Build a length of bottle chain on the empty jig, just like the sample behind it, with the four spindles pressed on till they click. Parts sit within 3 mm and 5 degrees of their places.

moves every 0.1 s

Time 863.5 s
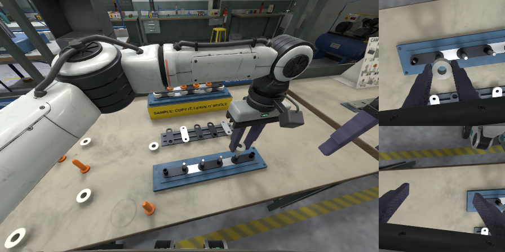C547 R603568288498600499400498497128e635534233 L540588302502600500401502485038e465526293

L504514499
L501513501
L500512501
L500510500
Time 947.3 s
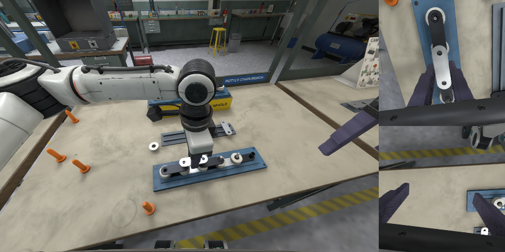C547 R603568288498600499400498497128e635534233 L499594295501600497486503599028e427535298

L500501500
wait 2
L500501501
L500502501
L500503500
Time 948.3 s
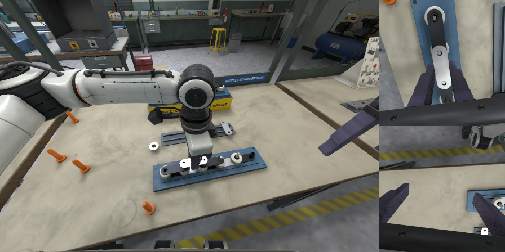C547 R604568288498600499400498497128e636534233 L500597295501600497486503599028e427536298

hold
hold
L500502499
L500504499
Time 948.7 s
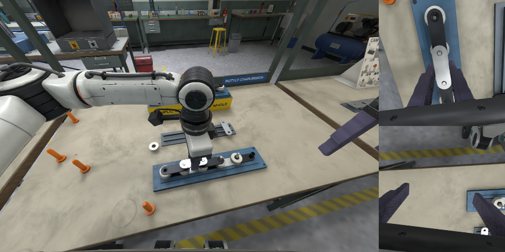C547 R604568288498600499400498497128e636534233 L500598295501600497486503599028e427536298

L500506499
L499506500
L499506500
L500506500
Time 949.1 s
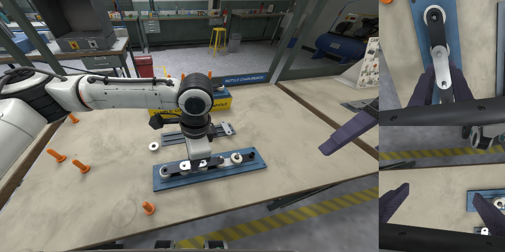C547 R603568288498600499400498497128e635534233 L499600295501600497486503599028e426538298

hold
hold
hold
L500500500500500500517
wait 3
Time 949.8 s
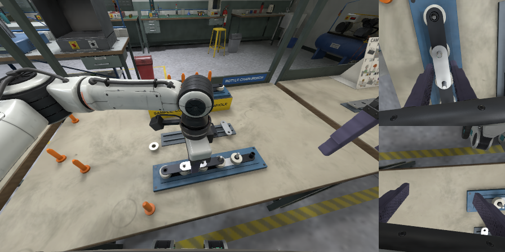C547 R603568288498600499400498497128e636534233 L499601295501600497486503599044e427538298

hold
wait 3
L500497500
L499493501
L499487501
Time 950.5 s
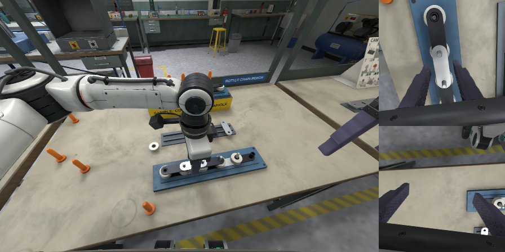C547 R603568288498600499400498497128e636534233 L499600295501600497486503599045e427538298

L499481501
L498478501500499500500
L495478502500498500500
L488482505501495500500
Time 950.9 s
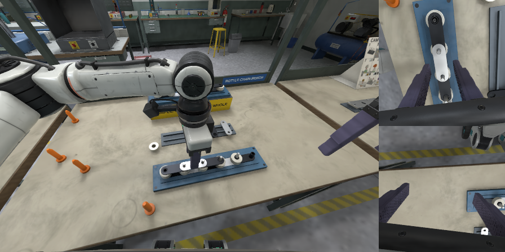C547 R603568288498600499400498497128e635534233 L498590296501600497484503599045e425533297

R499500500 L480489509501493499503
R496501501 L472495514501490499500
R490502503500499500494 L466498517502488499500e467497490
R480504506500498500500 L463500519502487500500
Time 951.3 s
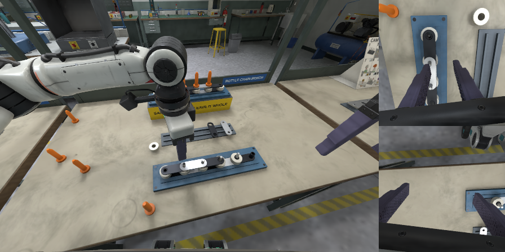C547 R601569288498600499400498497128e635534234 L487587301503600500470501595046e413532294

R470506508500498500487 L462501519502487500497
R460508511500497500500 L462502518502487499500
R453509512500496500480 L463502516502487499500
R451509512500496500500 L464502516502487499500
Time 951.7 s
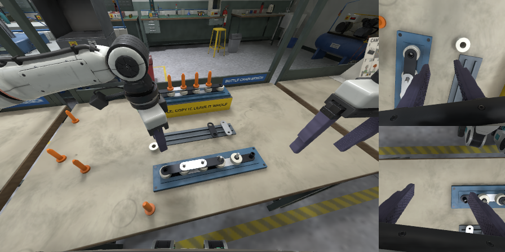C547 R585572293499600498400499492108e631531247 L470588308504600504451499587044e399533288

R452510512500496501492 L464501517502486500500
R453511512500496501500e479491537 L463500517502486500500
R454510512501496501493 L462500516502487499500e477499481
R454509513501496501500 L462500516502487499500
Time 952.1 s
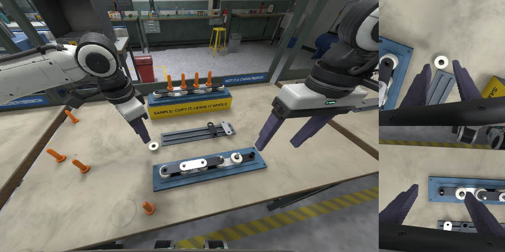C547 R564577299499600498401499486093e622526265 L454589315505600507434497575043e387534279

R453511514500496501493 L463501517502487500503
R452513515500496501500 L465502517502487500500
R451512514501496501494 L466501517502487499500
R452508512501497500500 L464500516502487499496
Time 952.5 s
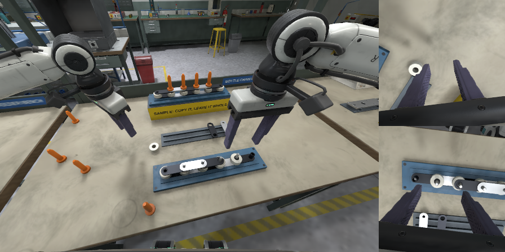C547 R542582305499600498402498480080e606526281 L439590322504599511420497561046e380536272

R452505512500497500496 L463500516502487500495
R453506512 L462501517502487500500
R454509512501499501500 L461502517502487499500
R453510510e459500515 L461501516503487499500e491499486
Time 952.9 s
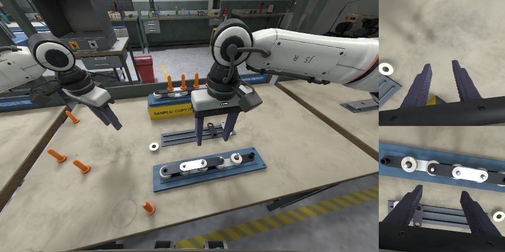C547 R521585310499600498403499477076e586526292 L422590330503599514410496543041e375537266

R452509510501500501494e456499513 L461500515503486499500
R452508511 L462499516502486499500
R452508513 L462500516502487500503
R453508513 L462501517502487500500
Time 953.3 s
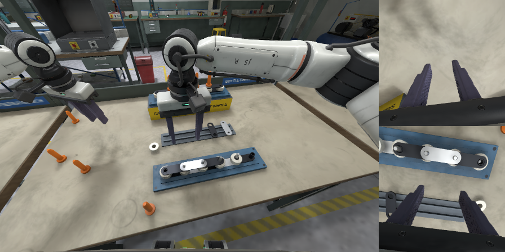C547 R500589315499600498403499477070e566527297 L406590336501598518403497524041e372537262

R455508512501500501494 L461501517502487500500
R455509510 L461501517503487499496
R456510509 L461501517503487499500
R460512509 L462501516502487500500
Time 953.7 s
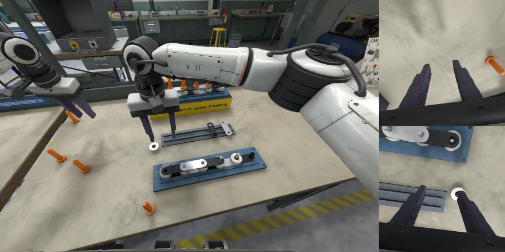C547 R480593319499600498403498477064e544529297 L389591344499598521400498504044e372537261

R467515509 L464500516502487500504
R478519507 L463500517503486500500
R488522504501500500503 L461501517503487500500
R495524503 L461501516502487500500
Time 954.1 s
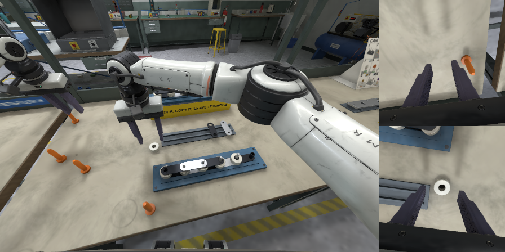C547 R469601322499600498403499477064e532534294 L373591351495597523401499483038e374538265

R498524502500500501500 L462500515502487500500
R499522501 L466500514502488500500
R500519501500500500503 L471500513502490500500
R500514501501500500495 L479500511502493500500
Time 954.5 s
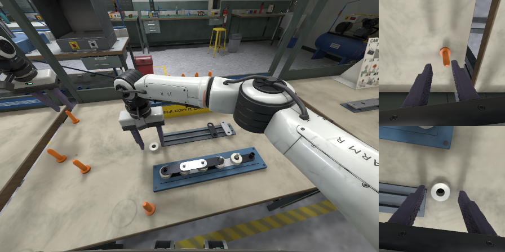C547 R469611322499600498403498477067e531539294 L358592357493597524406501466038e380537272

R500508500 L488499507502496500500
R501504500500500500500 L495499504501498501500
R500501500500500500505
hold
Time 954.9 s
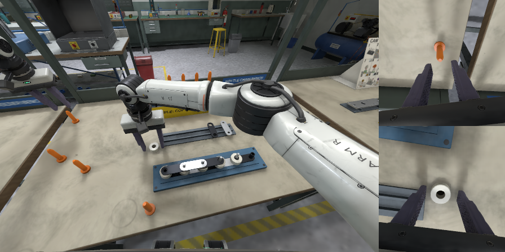C547 R469613322499600499403498477062e531540294 L355591359491597525407501462038e382537275

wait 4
R500500500500500500466
hold
hold
hold
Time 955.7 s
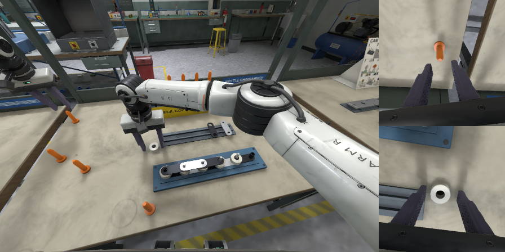C547 R469613322499600499403498477056e531540294 L355591359491596525407501462038e382537275

hold
hold
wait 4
R500496500
R500491500
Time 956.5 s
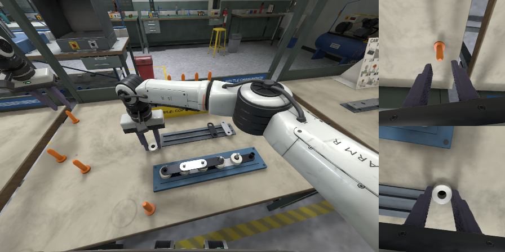C547 R469613322499600499403498477038e531540294 L355591359491596525407501462038e382537274

R500482499
R501474498
R504469499
R508469499
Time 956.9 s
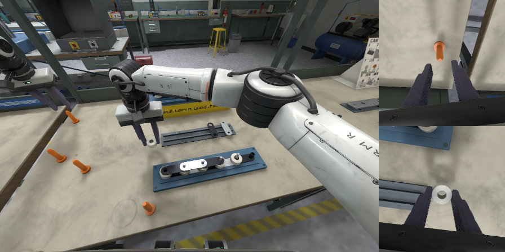C547 R469602322498600499403498477038e533535294 L355591359491596525407501462038e382537275

R518476496
R529484494
R538491494
R544496493
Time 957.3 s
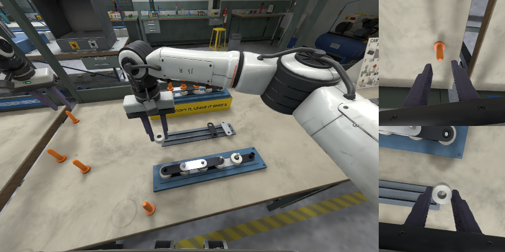C547 R481594320498600500403498477038e546530297 L355591359491596525407501462038e382537275

R547499494
R549498495
R549498494
R548499494
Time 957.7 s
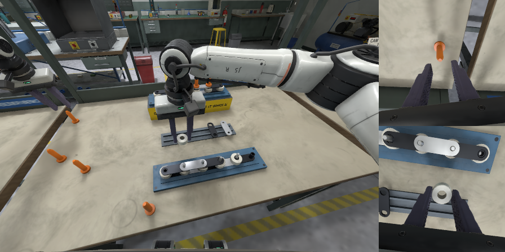C547 R502593317498600500403498477038e568529297 L355592359491596525407501462038e382537275

R548499494
R549498493e546497487
R549498492
R549500492
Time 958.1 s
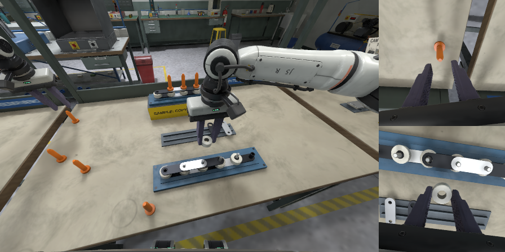C547 R523593314498600499403498477038e589529292 L355591359491596525407501462038e382537275

R550500493
R551499493
R551498494
R549498494
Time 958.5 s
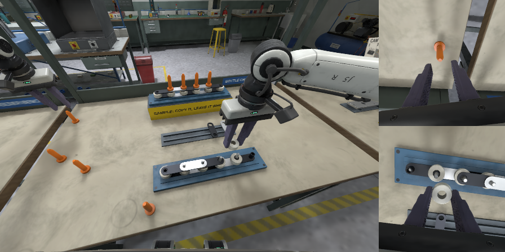C547 R546592311498600499403498477038e608531280 L355591359491596525407501462038e382537275

R544499494
R537502494
R526507496e517502481
R515510498
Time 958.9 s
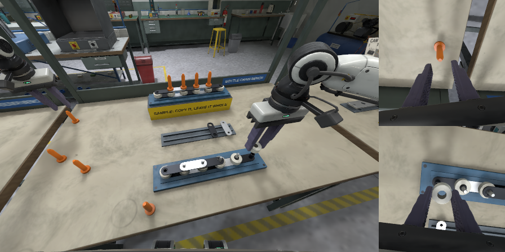C547 R562594309498600499403498477038e619533269 L355592359491596525407501462038e382537275

R506510500
R501510500
R500510501
R500509501
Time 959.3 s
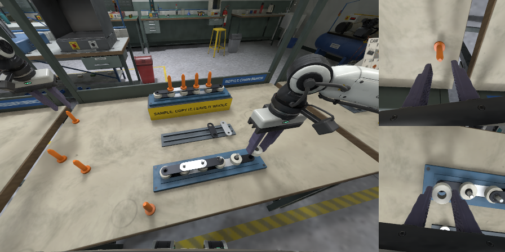C547 R564598309499600499403498477038e620535268 L355592359491596525407501462038e382537274

R500507501
R500506500
R500504500
R500502500
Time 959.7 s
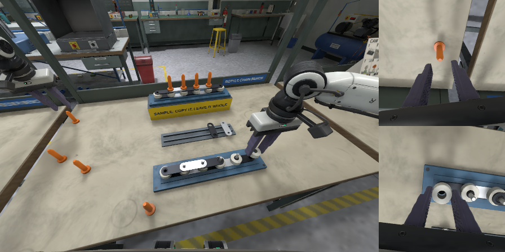C547 R564601309499600499403498477038e620536268 L355592359491596525407501462038e382537274

R500501500
hold
hold
R500501500
hold
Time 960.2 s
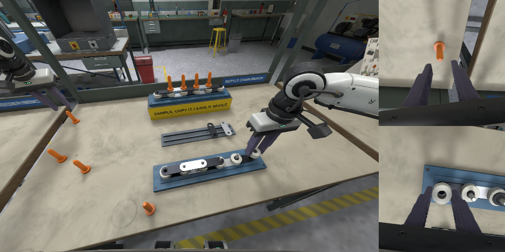C547 R564601309499600499403498477038e620536268 L355592359491596525407501462038e382537274

R501502501
R501503500
R500503500
R500502500
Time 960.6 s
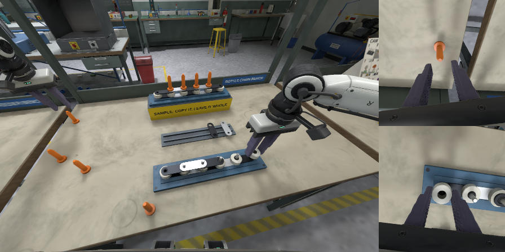C547 R564602309498600499403498477038e621536268 L355592359491596525407501462038e382537274

R500503500
R500503499
hold
hold
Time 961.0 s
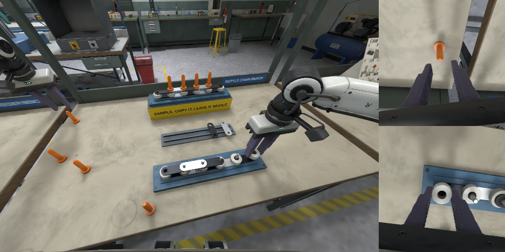C547 R564603309498600499403498477038e621537268 L355592359491596525407501462038e382537274

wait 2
R500502499
R500504499
R500505499
R499505499
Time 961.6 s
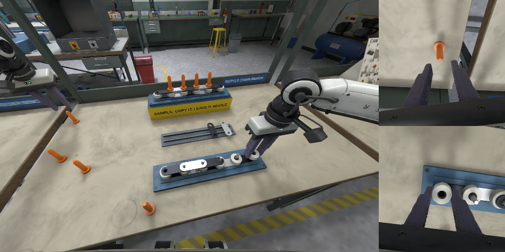C547 R564605309498600499403498477038e621537268 L355592359491596525407501462038e382537274

R500505499
R500506499
R500506499
R500505499
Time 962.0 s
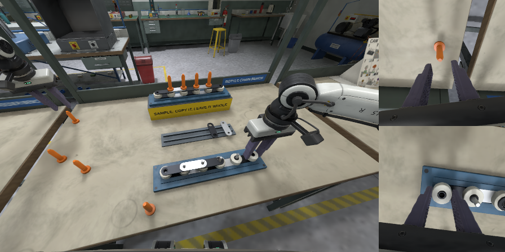C547 R564607309499600499403498477038e621538268 L355592359491596525407501462038e382537274

R500503499
hold
hold
R500500499499500500515
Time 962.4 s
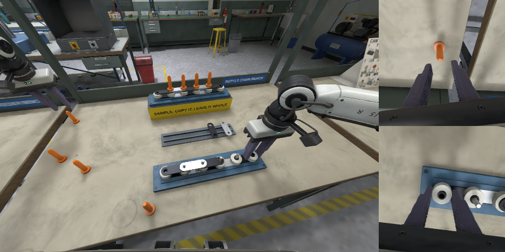C547 R564608309498600499403498477038e621539268 L355592359491596525407501462038e382537274

R500500499499500500513
hold
hold
hold
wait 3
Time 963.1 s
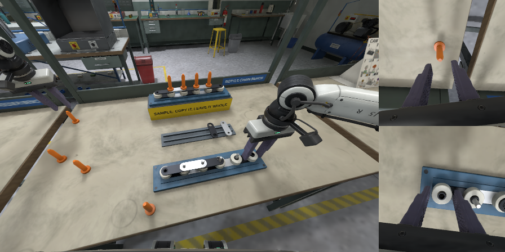C547 R564608309499600498403498477051e621539268 L355592359491596525407501462038e382537274

hold
R499500501
hold
hold
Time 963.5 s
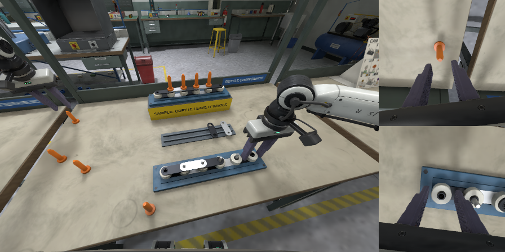C547 R563608309499600498403498477051e620539268 L355592359491596525407501462038e382537274

hold
R501496500
R501492499
R500484499
R499478500
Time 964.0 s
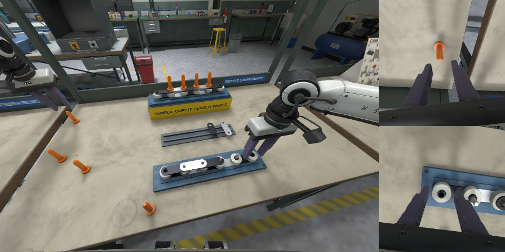C547 R564604309498600498403498477051e621537268 L355592359491596525407501462038e382537274

R496476504
R491478510500500500503
R484485519e483489518
R478492525500500500497 Le500497499
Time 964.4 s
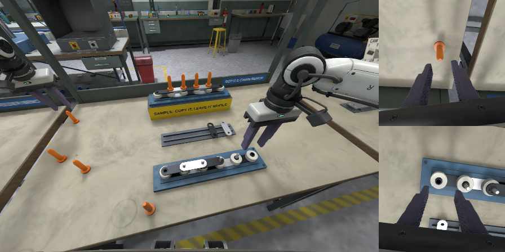C547 R560594313498600498403498477051e616532273 L355591359491596525407501462038e382537275

R473497531
R469501536500500500496
R468505538
R468506537501500500491
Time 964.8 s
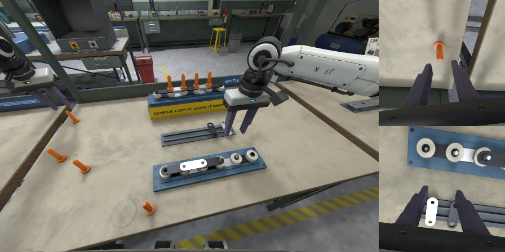C547 R547594328499600497403498477054e602531285 L355591359491596525407501462038e382536274

R469508535
R472510533
R478512527
R485515520
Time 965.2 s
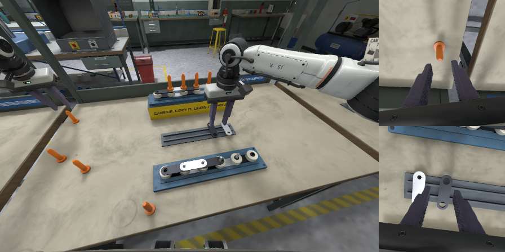C547 R535598342499600497403498477045e586533294 L355591359491596525407501462038e382536274

R493518511
R498520504
R499519500
R500516500
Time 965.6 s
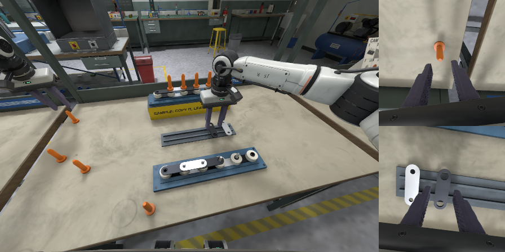C547 R532606345499600498403498477045e583537295 L355591359491596525407501462038e382536274

R500512500
R500507500
R500503500
hold
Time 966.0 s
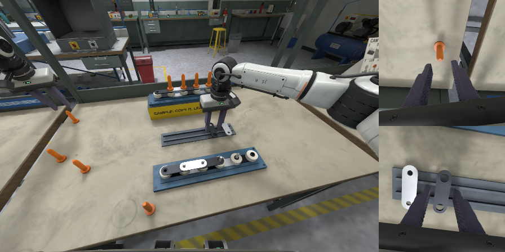C547 R532610345499600499403498477045e583539295 L355591359491596525407501462038e382536274

hold
hold
R499502500
R499503500
hold
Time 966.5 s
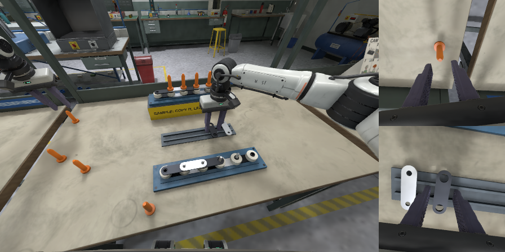C547 R532611345498600499403498477045e583540295 L355591359491596525407501462038e382536274

R500501500
hold
hold
R500500500500500500472
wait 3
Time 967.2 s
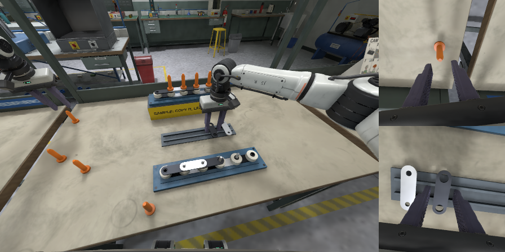C547 R532611345498600499403498477035e583540295 L355591359491596525407501462038e382536274

hold
hold
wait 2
R500496500
R501491499
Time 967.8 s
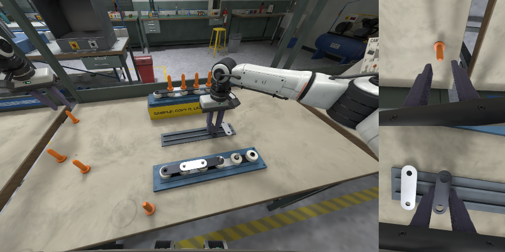C547 R532610345499600499403498477028e583539295 L355591359491596525407501462038e382536274

R501482499
R502475499500501500500
R503474497500504500500
R504477494499507500500
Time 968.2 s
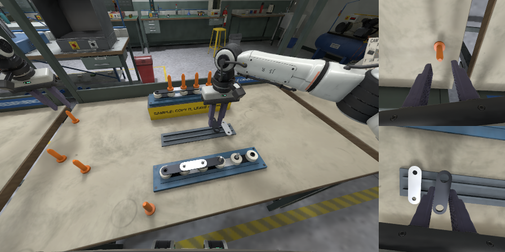C547 R534600343498600499402498481028e584535294 L355591359491596525407501462038e382536274

R506485491499511500500
R507492488500515500500
R508497486500517500500
R509499485500517500500
